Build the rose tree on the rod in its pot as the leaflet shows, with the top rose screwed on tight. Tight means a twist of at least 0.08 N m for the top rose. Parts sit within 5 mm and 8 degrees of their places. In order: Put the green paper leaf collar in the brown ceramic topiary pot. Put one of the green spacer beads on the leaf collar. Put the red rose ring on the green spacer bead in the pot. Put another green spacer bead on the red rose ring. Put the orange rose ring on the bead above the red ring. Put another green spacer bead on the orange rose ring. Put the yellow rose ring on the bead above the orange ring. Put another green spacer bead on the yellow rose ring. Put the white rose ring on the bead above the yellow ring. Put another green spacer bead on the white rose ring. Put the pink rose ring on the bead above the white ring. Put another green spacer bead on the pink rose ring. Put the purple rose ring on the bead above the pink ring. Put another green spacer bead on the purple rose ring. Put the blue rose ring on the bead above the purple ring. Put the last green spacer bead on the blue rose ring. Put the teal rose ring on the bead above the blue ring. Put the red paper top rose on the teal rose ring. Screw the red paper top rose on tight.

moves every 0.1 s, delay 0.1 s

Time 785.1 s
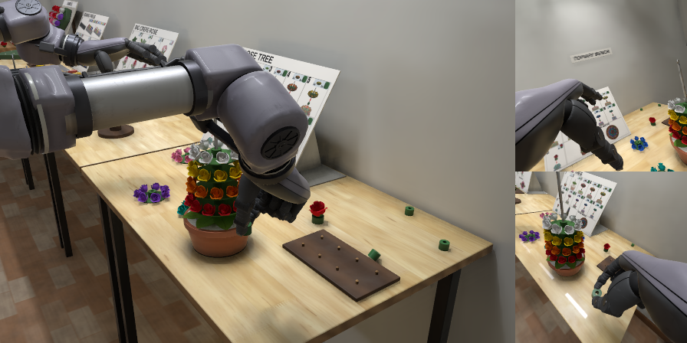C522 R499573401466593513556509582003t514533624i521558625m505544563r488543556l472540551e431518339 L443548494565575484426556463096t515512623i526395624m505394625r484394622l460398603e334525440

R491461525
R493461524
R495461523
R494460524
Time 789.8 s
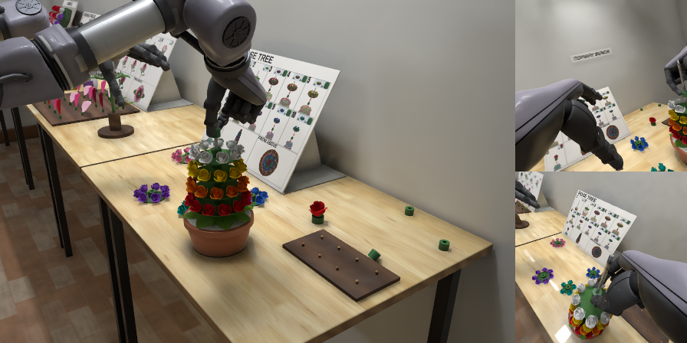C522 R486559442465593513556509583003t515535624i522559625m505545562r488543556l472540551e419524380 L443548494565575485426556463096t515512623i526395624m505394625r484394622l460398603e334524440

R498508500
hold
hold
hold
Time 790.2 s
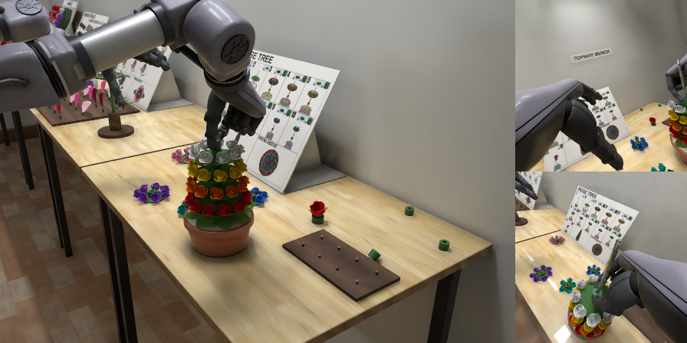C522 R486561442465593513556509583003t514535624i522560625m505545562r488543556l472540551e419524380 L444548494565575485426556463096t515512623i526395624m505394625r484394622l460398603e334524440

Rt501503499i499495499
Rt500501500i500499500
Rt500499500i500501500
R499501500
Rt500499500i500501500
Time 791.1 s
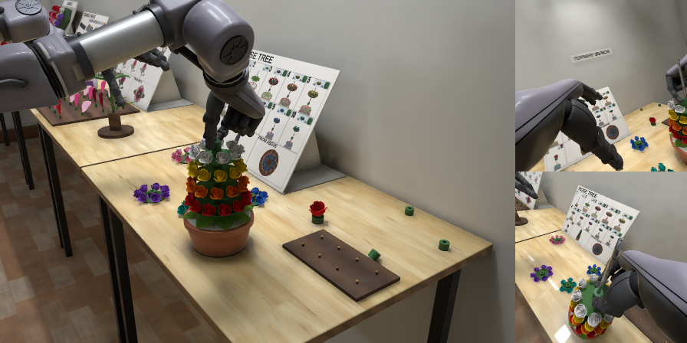C522 R486562442465593513556509583010t514530624i522564626m505545563r488543556l472540551e418524380 L443548494565575485426556463096t515512623i526395624m505394625r484394622l460398603e334525440

Ri500502500m500500506r500499505l500499504
Rm500500506r500499505l500499504
Rt500499500m500499505r500499505l500499504
Rm500499504l500499503
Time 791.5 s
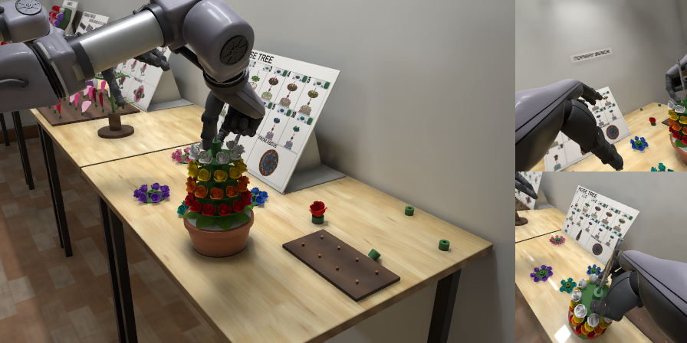C522 R486562442465593513556509583015t515526624i522568626m505544572r489540564l473538558e418524380 L443548494565575485426556463096t515512623i526395624m505394625r484394622l460398603e334524440

hold
hold
R504488498t500497501i500503500
R508475496t500493500i500507500
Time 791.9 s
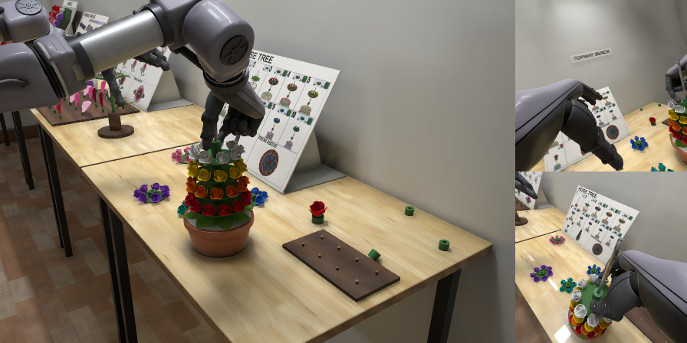C522 R487558442465593513556509583017t515524625i522569626m505543574r489540566l473538559e419524380 L443548494565575485426556463096t515512623i526395624m505394625r484394622l460398603e334525440

R514468494500499499500t500490500i501510500
R516466492499498498500t500489500i501511500
R511465495499494495500t500489500i501511500
R504463499499490492500t500489500i501511500
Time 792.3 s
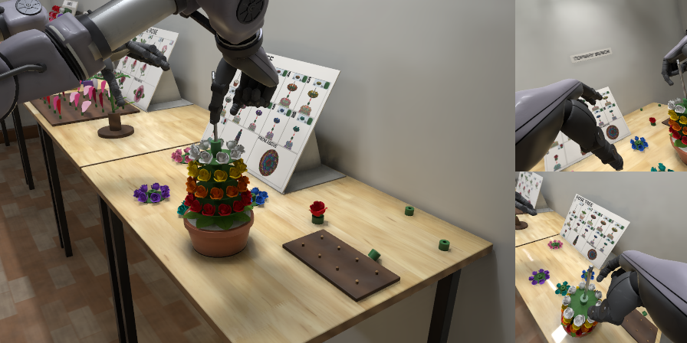C522 R492545439469594511552507585035t515513625i524581626m505543574r489540566l473538559e427522379 L443548494565575484426556463096t515512623i526395624m505394625r484394622l460398603e334525440

R500464501499488490500t500488500i501511500
R500464501499488490500t500488500i501511500
R500465500499488491500t500490500i501509500
R500466500499488491500
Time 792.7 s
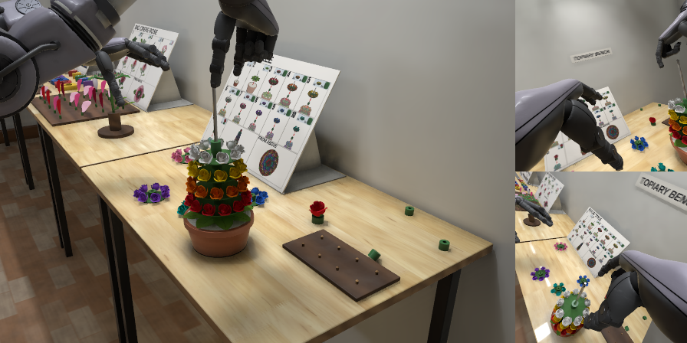C522 R493529439483598505537502593056t515498625i525595626m505543574r489540566l473538559e430520384 L443548494565575485426556463096t515512623i526395624m505394625r484394622l460398603e334524440

R500480500499493494500
hold
hold
hold
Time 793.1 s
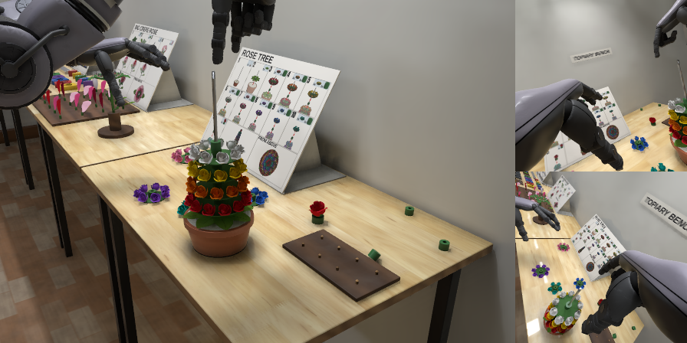C522 R493524439488599503531501595060t514495624i525597626m505543574r489540566l473538559e432519387 L443548494565575485426556463096t515512623i526395624m505394625r484394622l460398603e334525440

R500500500
B502505500
B504513500
B506522500
B508531500
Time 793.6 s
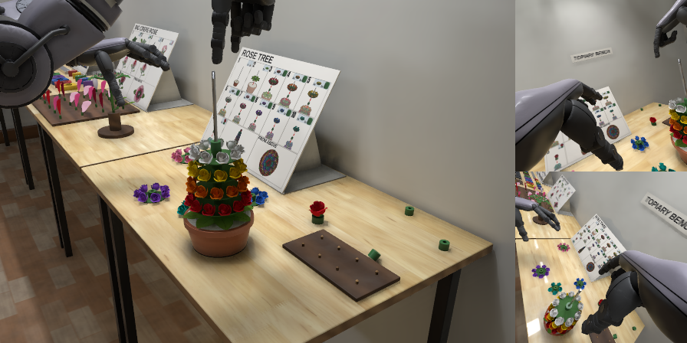C522 R491524444488599503531501595060t514495624i525597626m505543574r489540566l473538559e430519392 L442548499565575485426556463096t515512623i526395624m505394625r484394622l460398603e333524445

B511539499
B513545499
B514551499
B515556500
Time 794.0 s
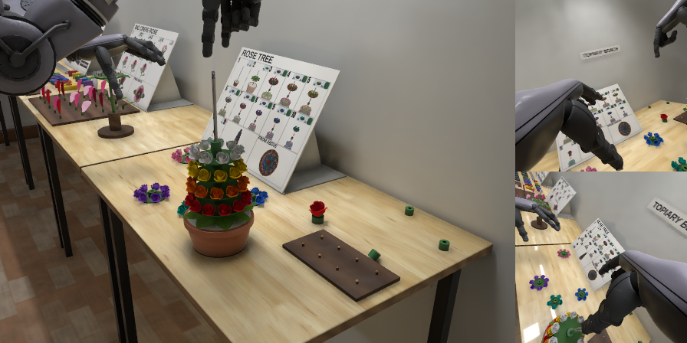C522 R486524460488599503531501595060t514495624i525597626m505543574r489540566l473538559e424519411 L437548515565575485426556463096t515512623i526395624m505394625r484394622l460398603e326524464

B516561500
B517565499
B518565499
B518565499
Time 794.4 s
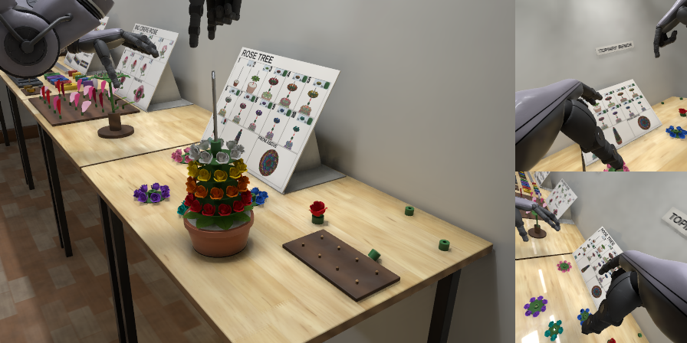C522 R476524487488599503531501595060t514495624i525597626m505543574r489540566l473538559e414519438 L427548542565575484426556463096t515512623i526395624m505394625r484394622l460398603e317524492

B517563499
B517562499
B516559500
B515554500
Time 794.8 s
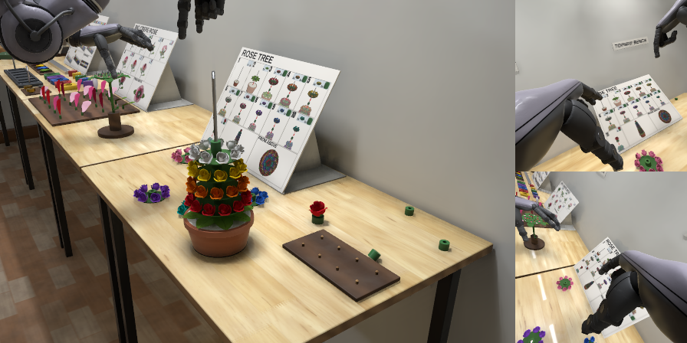C522 R466524517488599504532501595060t514495624i525597626m505543574r489540566l473538559e405519465 L417548573565575484426556464096t515512623i526395624m505394625r484394622l460398603e308524519

B513547499
B511539499
B509532500
B506524500
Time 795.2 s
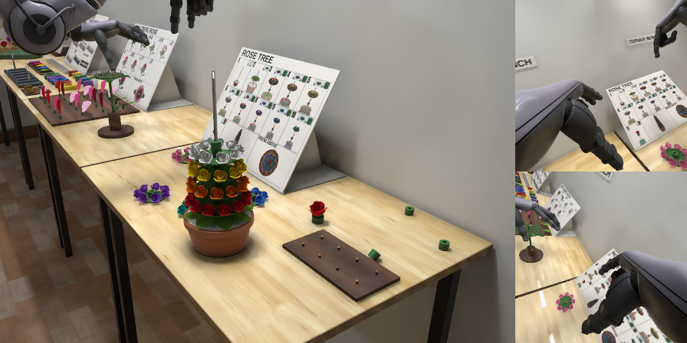C522 R461524533488599503532501595060t514495624i525597626m505543574r489540566l473538559e399519483 L412548589565575484426556464096t515512623i526395624m505394625r484394622l460398603e302525537

B504515500
B502507500
hold
hold
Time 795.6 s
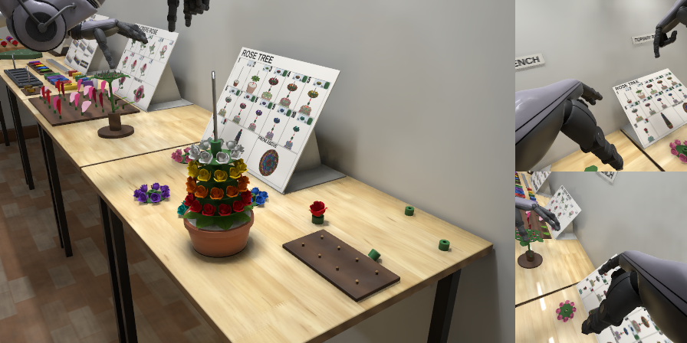C522 R459524539488599503532501595060t514495625i525597626m505543574r489540566l473538559e398519487 L410548594565575484426556464096t515512623i526395624m505394625r484394622l460398603e301525541

hold
hold
R499520504
R497540507
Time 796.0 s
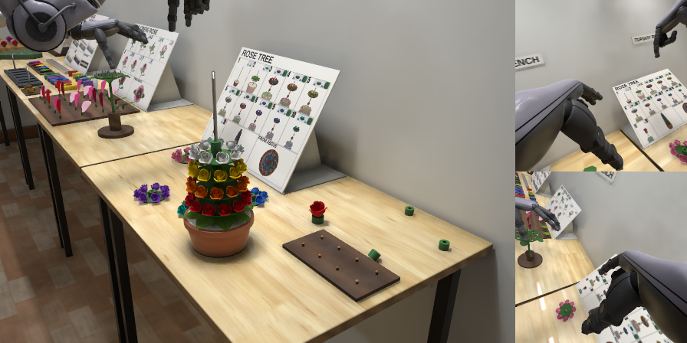C522 R459527539488599503532501595060t514495625i525597626m505543574r489540566l473538559e396519487 L410548594565575484426556464096t515512623i526395624m505394625r484394622l460398603e301524541

R496548507
R499548506
R500546506
R499546507
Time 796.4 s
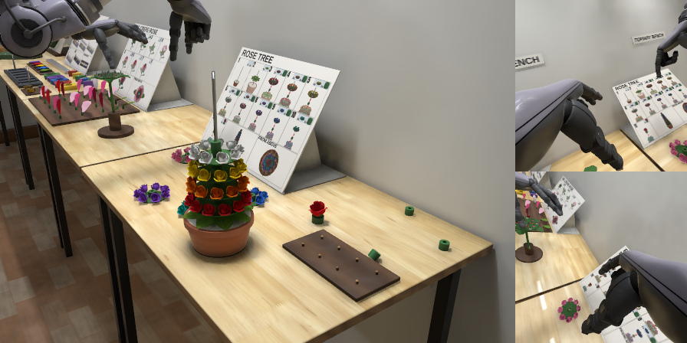C522 R458545542487599503532501595060t515495625i525597626m505543574r489540566l473538559e389522485 L410548594565575484426556464096t515512623i526395624m505394625r484394622l460398603e301524541

R499548508
R499548508
R499548508
R499549507
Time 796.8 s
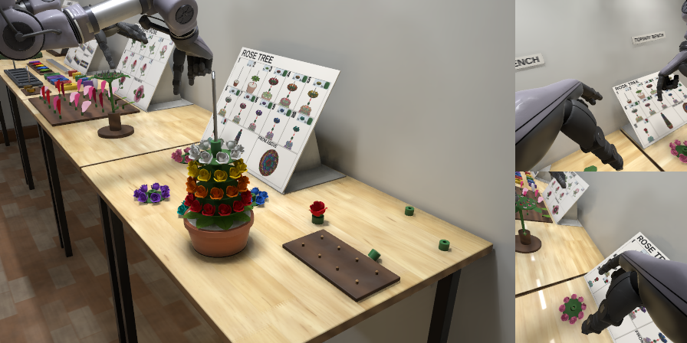C522 R458566545487599503532501595060t515495625i525597626m505543574r489540566l473538559e387522486 L410548594565575484426556464096t515512623i526395624m505394625r484394622l460398603e301524541

R499550507
R499549507
R498545506500499499500
R499542506
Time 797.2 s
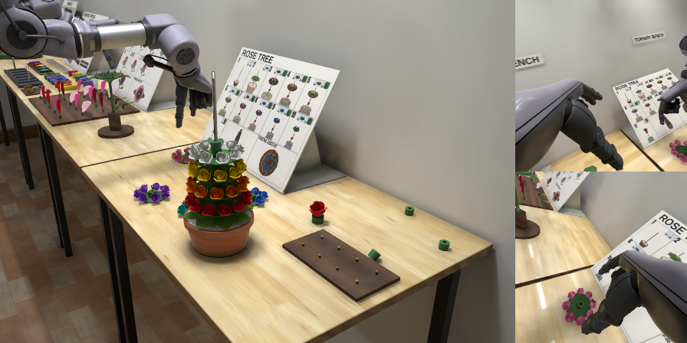C522 R457588549487599503531501595060t515495625i525597626m505543574r489540566l473538559e390521488 L410548594565575484426556464096t515512623i526395624m505394625r484394622l460398603e301524541

R499535504
R500529501
R500517499
R500505499
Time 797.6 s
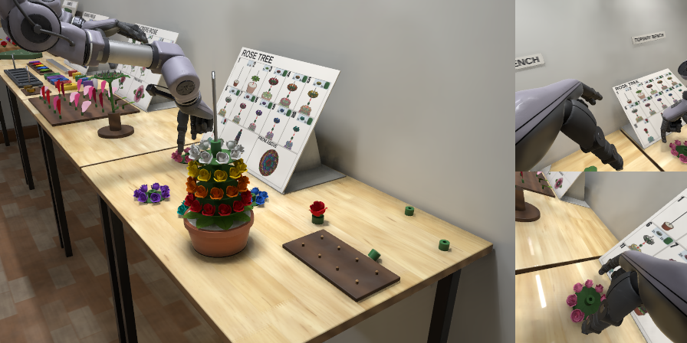C522 R457603550487599503531501595060t515495625i525597626m505543574r489540566l473538559e395519491 L410548594565575484426556464096t515512623i526395624m505394625r484394622l460398603e301524541

hold
hold
R500503498
R500507497
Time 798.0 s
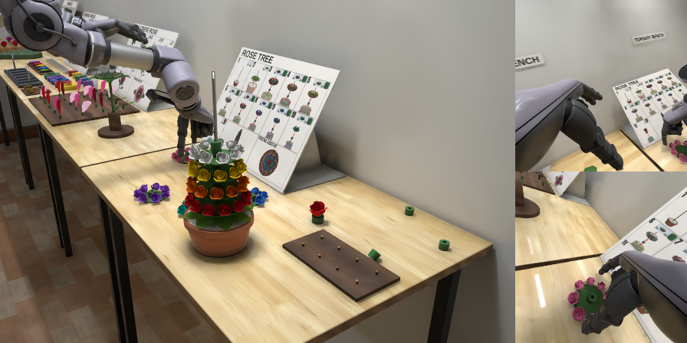C522 R457603549488599503531501595060t515495625i525597626m505543574r489540566l473538559e395519491 L410548594565575484426556464096t515512623i526395624m505394625r484394622l460398603e301524541

R500508498
R500507500
R500507500
R499507499
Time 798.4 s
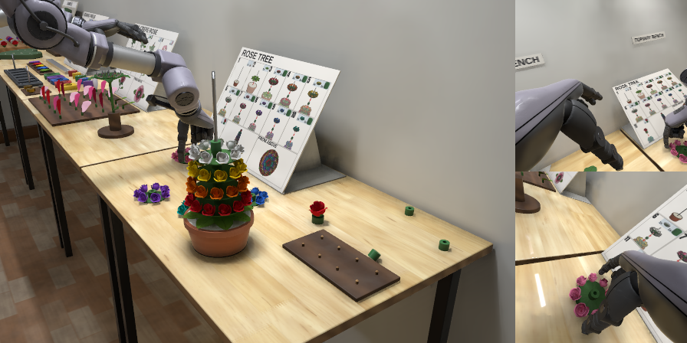C522 R457607549488599503531501595060t515495625i525597626m505543574r489540566l473538559e397518491 L410548594565575484426556464096t515512623i526395624m505394625r484394622l460398603e301524541

R500504499
hold
hold
hold
R500502501t501501500i500499500
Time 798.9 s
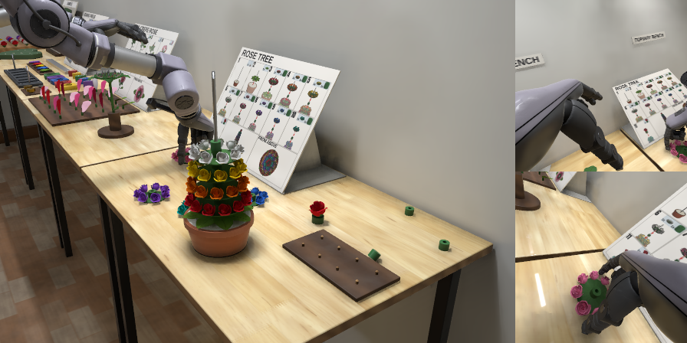C522 R457608549488599503531501595060t515495625i525597626m505543574r489540566l473538559e398518491 L410548594565575484426556464096t515512623i526395624m505394625r484394622l460398603e301524541

R500502502t501504500i500496500
R500501502t500504500
Rt500504500i500497500
R500500500t500504500i500497500
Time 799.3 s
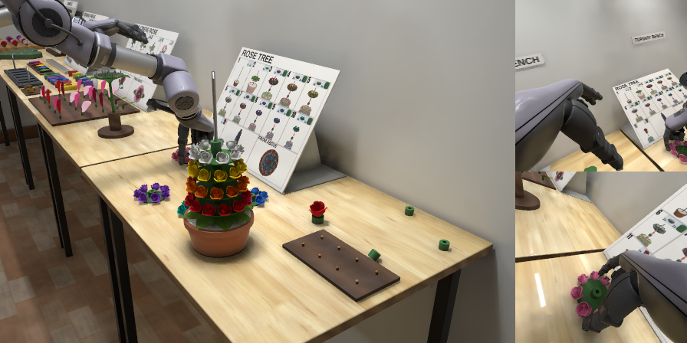C522 R457608549488599503531501595054t515500625i525593626m505543574r489540566l473538559e398517492 L410548594565575484426556464096t515512623i526395624m505394625r484394622l460398603e301524541

Rt500504500i500497500
Rt500504500i500497500
Rt500504500i500502500
Rt500501500i500499500
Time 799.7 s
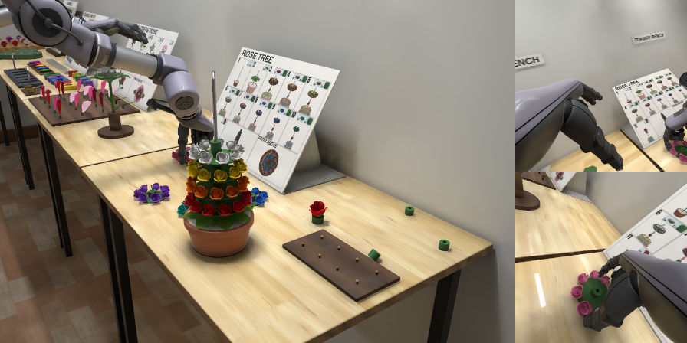C522 R457608549488599503531501595049t515503625i525592626m505543574r489540566l473538559e398517492 L410548594565575484426556464096t515512623i526395624m505394625r484394622l460398603e301524541

Rt500504500i500494500m500500499r500500499
Rt500508500i499490500m500500497r500500497l500500497
hold
Rt500510500i499492500m500500497r500500497
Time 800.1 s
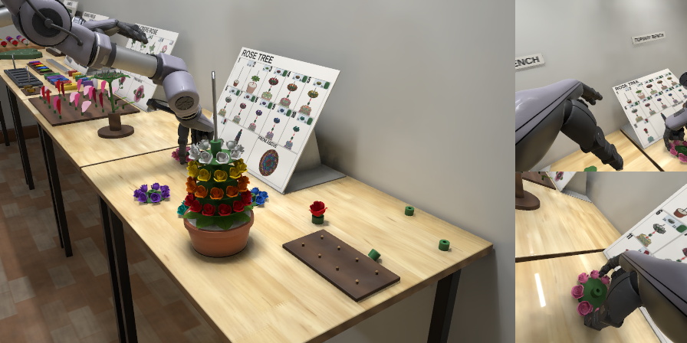C522 R457608549488599503531501595046t515505624i524589626m505544571r489540563l473538557e398517492 L410548594565575484426556464096t515512623i526395624m505394625r484394622l460398603e301524541

Rt501510500i499491500m500500497r500500497l500500498
Rm500500497l500500498
R500498500m500500497r500500497l500500498
R500495500
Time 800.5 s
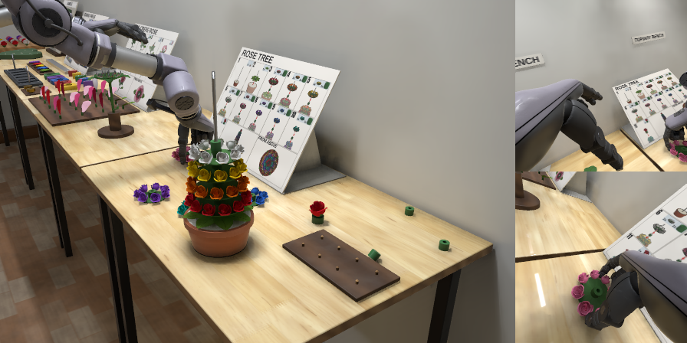C522 R457608549488599503531501595046t514506624i524589626m505544568r489540560l473538554e398517492 L410548594565575484426556464096t515512623i526395624m505394625r484394622l460398603e301525541

R500493500m500500497r500501497l500501498
R500492501
R500489501m500500497r500501498l500501498
R500488500
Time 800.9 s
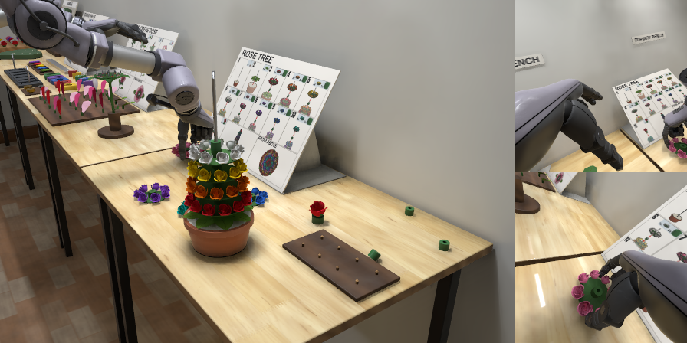C522 R457603549488599503531501595046t514506624i524589626m505544564r488542557l473539552e395518491 L410548594565575484426556464096t515512623i526395624m505394625r484394622l460398603e301525541

R500492500
R500497500t502510500i499491500m500501499r500501499l500501499
hold
hold
